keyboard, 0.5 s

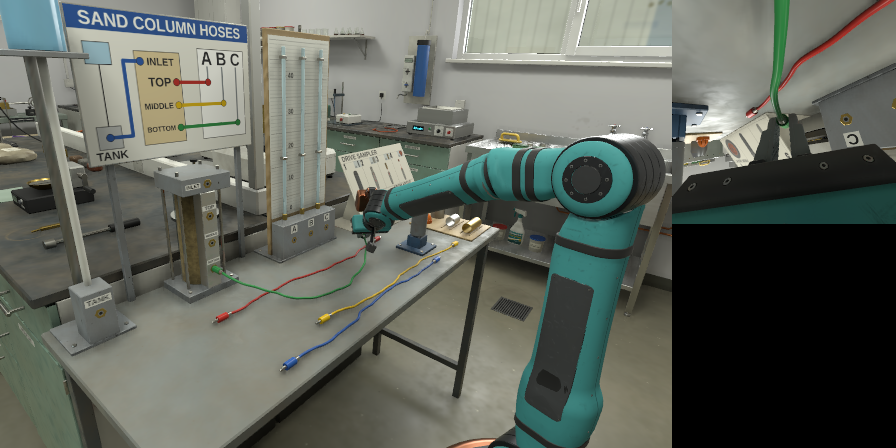R 105 488 1196, -15 64 75, -98 0 -19, 15. Base. Camera 1371, 1 36 93, 100 -4 0

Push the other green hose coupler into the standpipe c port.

> a20 r1 w2 q12 x14
